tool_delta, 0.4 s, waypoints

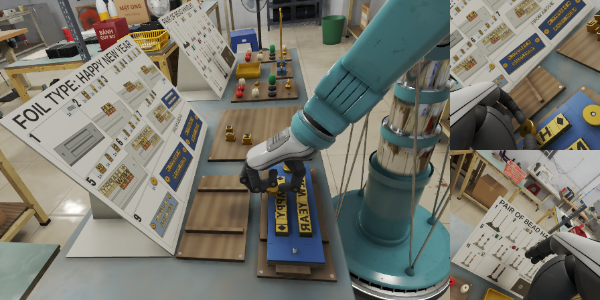R 79 60 954, 0 100 0, -92 0 38, 96, tips 15 -12 123, 21 106 124, 4 106 125. L 39 350 361, 0 100 0, 99 0 -12, 10, tips 18 -29 107, 18 -63 108, 6 -44 64. Base. Camera 379, -7 56 82, 99 13 0

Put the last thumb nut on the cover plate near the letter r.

R500500500 L467510500500500500497t500499499i501505498m500500501 B500500500
